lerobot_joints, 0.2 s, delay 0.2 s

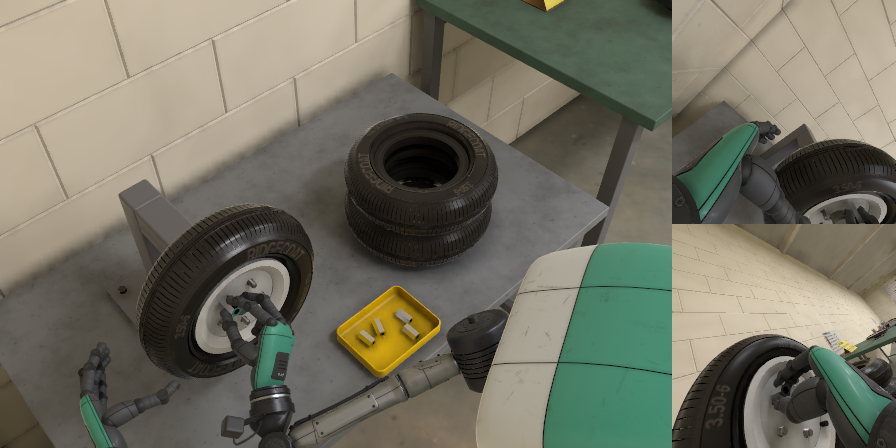R joints 51 1 -78 66 116 107 -27, 590 -24 306, 99 -16 0, -12 -80 59, 9, tips 16 33 124, 24 55 126, 5 58 125, -10 41 57, -21 40 52. L joints 29 13 -3 73 96 -43 10, 646 126 274, 19 -98 -1, -98 -19 1, 96, tips 15 21 118, 21 -115 119, 4 -115 120, -13 -116 117, -28 -113 96. Torso joints 269. Base. Camera 25 358 1208, 45 -50 -74, -77 -64 -4
{"right_j1.pos": 50.9, "right_j2.pos": 1.2, "right_j3.pos": -78.0, "right_j4.pos": 66.4, "right_j5.pos": 116.1, "right_j6.pos": 106.6, "right_j7.pos": -26.5, "right_grip.pos": 9, "right_thumb_x.pos": 15.7, "right_thumb_y.pos": 33.1, "right_thumb_z.pos": 124.2, "right_index_x.pos": 23.6, "right_index_y.pos": 55.5, "right_index_z.pos": 125.8, "right_middle_x.pos": 5.5, "right_middle_y.pos": 58.4, "right_middle_z.pos": 125.3, "right_ring_x.pos": -9.9, "right_ring_y.pos": 40.9, "right_ring_z.pos": 57.4, "right_little_x.pos": -21.2, "right_little_y.pos": 39.9, "right_little_z.pos": 52.2, "left_j1.pos": 28.8, "left_j2.pos": 13.0, "left_j3.pos": -3.0, "left_j4.pos": 73.0, "left_j5.pos": 95.7, "left_j6.pos": -43.5, "left_j7.pos": 9.7, "left_grip.pos": 100, "left_thumb_x.pos": 15.2, "left_thumb_y.pos": 20.9, "left_thumb_z.pos": 117.7, "left_index_x.pos": 20.8, "left_index_y.pos": -114.8, "left_index_z.pos": 118.9, "left_middle_x.pos": 3.9, "left_middle_y.pos": -115.4, "left_middle_z.pos": 120.2, "left_ring_x.pos": -12.7, "left_ring_y.pos": -115.7, "left_ring_z.pos": 116.7, "left_little_x.pos": -28.1, "left_little_y.pos": -112.8, "left_little_z.pos": 96.2, "t1.pos": 268.6, "forward.pos": 0.0, "left.pos": 0.0, "turn_left.pos": 0.0}

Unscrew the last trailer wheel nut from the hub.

{"right_j1.pos": 56.0, "right_j2.pos": 18.9, "right_j3.pos": -91.4, "right_j4.pos": 80.5, "right_j5.pos": 104.5, "right_j6.pos": 90.2, "right_j7.pos": -70.1, "right_grip.pos": 0, "right_thumb_x.pos": 15.6, "right_thumb_y.pos": 48.0, "right_thumb_z.pos": 119.5, "right_index_x.pos": 22.0, "right_index_y.pos": 47.9, "right_index_z.pos": 123.0, "right_middle_x.pos": 6.3, "right_middle_y.pos": 51.2, "right_middle_z.pos": 122.9, "right_ring_x.pos": -9.8, "right_ring_y.pos": 42.5, "right_ring_z.pos": 56.0, "right_little_x.pos": -21.6, "right_little_y.pos": 41.7, "right_little_z.pos": 50.5, "left_j1.pos": 28.7, "left_j2.pos": 13.1, "left_j3.pos": -3.1, "left_j4.pos": 73.5, "left_j5.pos": 95.5, "left_j6.pos": -43.4, "left_j7.pos": 10.0, "left_grip.pos": 100, "left_thumb_x.pos": 15.2, "left_thumb_y.pos": 20.3, "left_thumb_z.pos": 117.9, "left_index_x.pos": 20.7, "left_index_y.pos": -114.3, "left_index_z.pos": 119.0, "left_middle_x.pos": 4.0, "left_middle_y.pos": -114.5, "left_middle_z.pos": 120.1, "left_ring_x.pos": -12.6, "left_ring_y.pos": -115.2, "left_ring_z.pos": 116.6, "left_little_x.pos": -28.0, "left_little_y.pos": -112.2, "left_little_z.pos": 96.5, "t1.pos": 267.8, "forward.pos": 0.0, "left.pos": 0.0, "turn_left.pos": 0.0}
